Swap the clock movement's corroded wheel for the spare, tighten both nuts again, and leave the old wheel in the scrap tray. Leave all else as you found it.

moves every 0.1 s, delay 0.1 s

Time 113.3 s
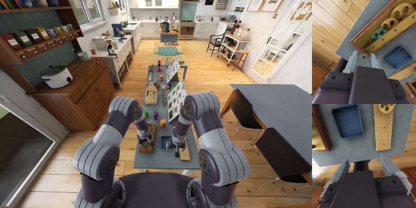C544 R531684325500600500600500500094e534559309 L478691339500600500592500539038e470569314

L500500499500557500500
L500500499500557500500
L499499499500557500500
L499499499500557500500
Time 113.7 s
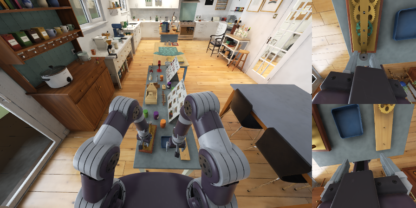C544 R531684325500600500600500500094e534559309 L478691339500600500590500457038e470569315

L500499499500557500500
L500499499500557500500
L500499499500557500500
L500499499500557500500
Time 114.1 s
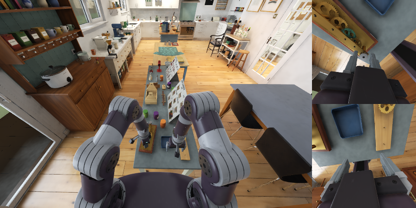C544 R531684325500600500600500500094e534559309 L478691339500600500528500404038e470569315

L500499499500556500500
L499499499501555500500
L499500499501547500500
L500500499500536500500
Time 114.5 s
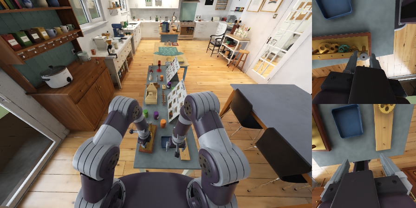C545 R531684325500600500600500500094e534559309 L478691339500600500450500413038e469569314

L500499499500520500500
L500499499500507500500
hold
L500499499500500500482
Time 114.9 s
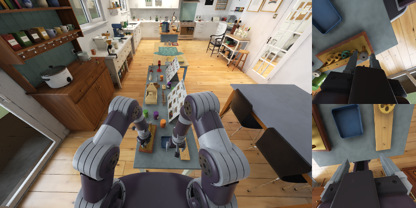C545 R531684325500600500600500500094e534559309 L478691339500600500430500429038e469569314

hold
hold
hold
L500499499500497500500
L500499499500486500500
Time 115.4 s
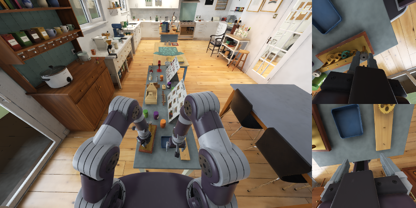C545 R531684325500600500600500500094e534559309 L478691339500600500430500429025e469569314

L500499499500473500500
L500499499500459500500
L500499499500448500500
L500499499500444500500
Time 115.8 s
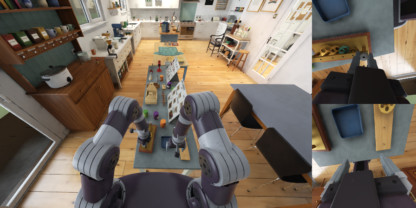C545 R531684325500600500600500500094e534559309 L478691339500600500460500408025e470569314

L500499499500443500500
L500499499500443500500
L500499499500443500500
L500499499500444500500
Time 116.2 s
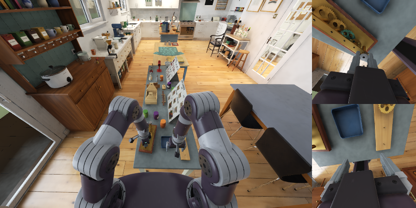C544 R531684325500600500600500500094e534559309 L478691339500600500542500409025e470569314

L500499499500443500500
L500499499500443500500
L500499499500443500500
L500499499500443500500
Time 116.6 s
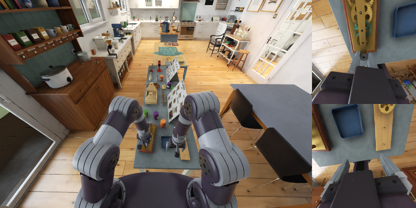C545 R531684325500600500600500500094e534559309 L478691339500600500595500470025e470569314

L500499499500443500500
L500499499500444500500
L500499499500443500500
L500499499500443500500
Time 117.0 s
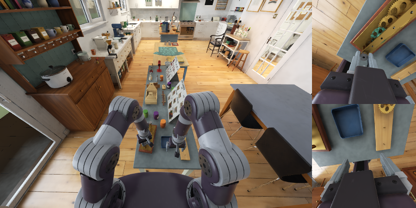C545 R531684325500600500600500500094e534559309 L478691339500600499586501550025e470569314

L500499499501443500500
L500499499501443500500
L500499499500443500500
L500499499500443499500
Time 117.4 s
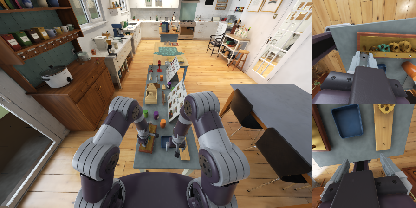C545 R531684325500600500600500500094e534559309 L478691339500600500520500598025e470569314

L500499499501445500500
L500499499500453500500
L500499499500464500500
L500499499500480500500
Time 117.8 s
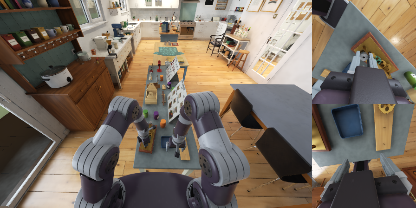C545 R531684325500600500600500500094e534559309 L478691339500600500445500584025e469568314

L500498499500493500500
hold
hold
hold
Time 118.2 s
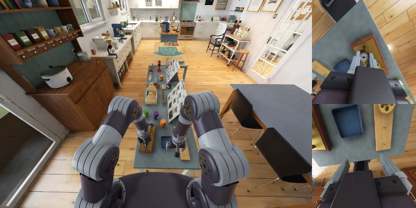C545 R531684325500600500600500500094e534559309 L478690339501600500431501573025e469568314

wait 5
L500497499
L500496499
L500495499
L500495500
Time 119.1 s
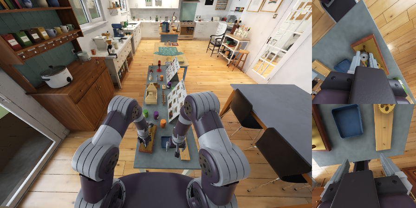C545 R531684325500600500600500500094e534559309 L478690339501600500431501573025e469568314

L500496500
L500496499
L500495499
L500496499
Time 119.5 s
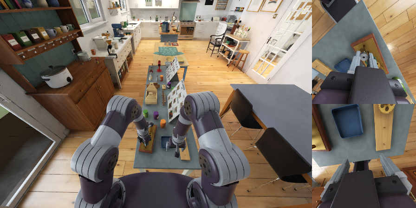C545 R531684325500600500600500500094e534559309 L478688339501600500431501573025e469567313

hold
hold
L499499498500502500500
L499499497500505500500
L499498496500510500500
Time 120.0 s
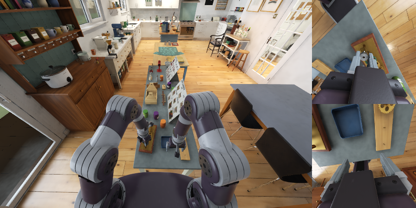C544 R531684325500600500600500500094e534559309 L478688339501600500432501573025e469566313

L499498495500514500500
L499499494500517500500
L498499494500518500500
L498499494500519500500
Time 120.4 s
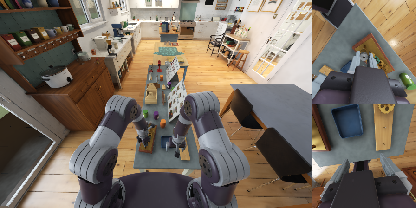C544 R531684325500600500600500500094e534559309 L477687337500600500447501585025e469565312

L498499493500519500500
L498499493500520500500
L498499493500520500500
L498499492500519500500
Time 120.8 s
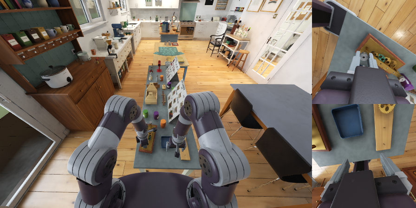C544 R531684325500600500600500500094e534559309 L477687335500600500473500596025e468565311

L499499492500519500500
L499499492500519500500
L498499492500520500500
L498499492500520500500
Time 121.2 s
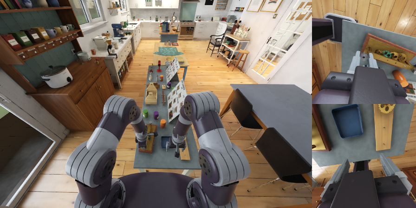C544 R531684325500600500600500500094e534559309 L476687332500600500502500600025e468564310

L498500492500519500500
L497501491500519500500
L497502489500519500500
L497503489500519500500
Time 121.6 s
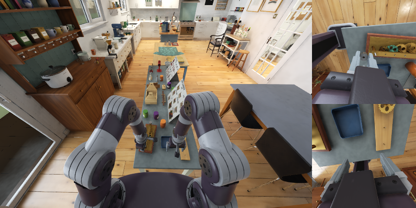C544 R531684325500600500600500500094e534559309 L475687329500600500531500595025e468563309

L497505489500519500500
L497506488500520500500
L498506489500520500500
L498507490500519500500
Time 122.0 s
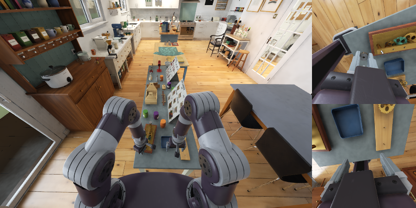C544 R531684325500600500600500500094e534559309 L474690324500600500557500582025e468564309

L498508491500519500500
Re500500501 L498508492500520500500e500508499
Re500500502 L499509494500519500500e498509495
L499509496500519500500
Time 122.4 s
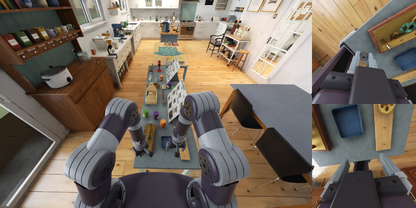C544 R531684325500600500600500500094e534559310 L473693321500600500578500563025e469567309

L499509496500520500500
L500509497500520500500
L500510498500519500500
L500512498500519500500
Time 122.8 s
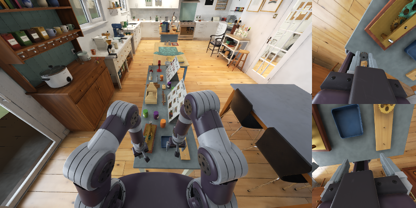C544 R531684325500600500600500500094e534558310 L473697319500600500593501538025e470570310

L500513498500519500500
L500514498500519500500
L499514499500519499500
L499513499501518499500
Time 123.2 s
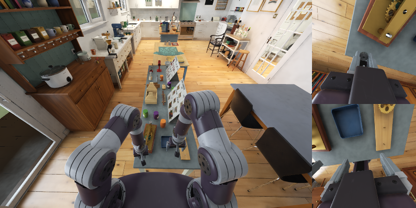C544 R531684325500600500600500500094e534558310 L473703319499600499599501510025e470576311

L500511499501516500500
L500508499501511500500
L500505499500507500500
L500503499500504500500
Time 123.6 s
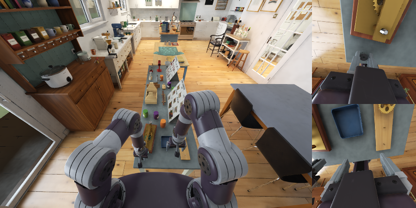C545 R531684325500600500600500500094e534558310 L473708319500600500599500487025e470581310

Le494504483
Le494503483
Le494503484
hold
hold
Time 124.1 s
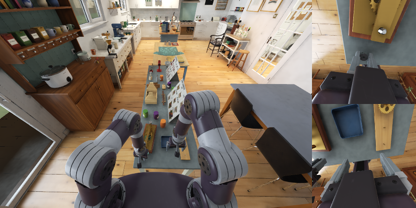C544 R531684325500600500600500500094e534558310 L473709319500600500599500484025e470582310

hold
L500500499
L500501499
L500501499
L500501499
L500501499
